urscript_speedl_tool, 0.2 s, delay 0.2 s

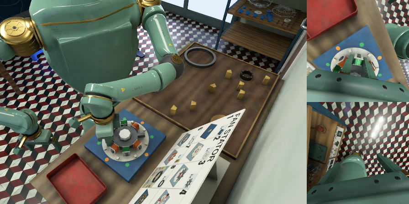R -468 827 445, 0 100 0, -100 0 2, 110. L -143 622 374, 0 100 -1, -15 1 99, 30. Base. Camera 1491, 1 75 66, 100 -1 0

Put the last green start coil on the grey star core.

speedl(in_tool([0.000, 0.000, 0.000, 0.00, 0.00, 0.00]), a=5) # right
rq_move(0) # right
speedl(in_tool([0.003, 0.002, -0.012, 0.00, 0.00, 0.00]), a=5) # left
rq_move(186) # left
set_base([0.000, 0.000, 0.00])
